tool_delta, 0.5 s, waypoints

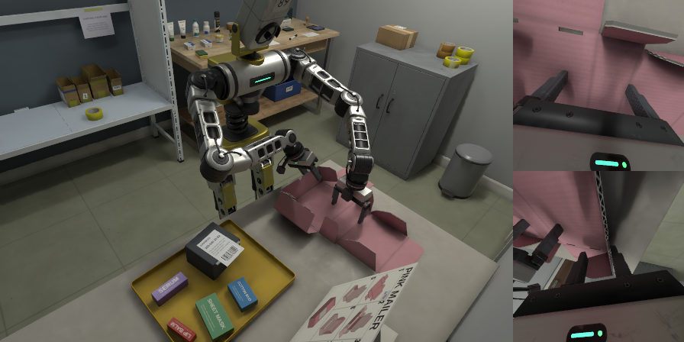R 248 768 941, 59 81 1, -62 44 65, 41. L 358 810 808, 0 100 0, 64 0 -77, 106. Base. Camera 1684, 3 62 78, 100 -4 0

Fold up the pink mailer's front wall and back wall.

R504500505466499517459 L501500506500500500503 B500500500
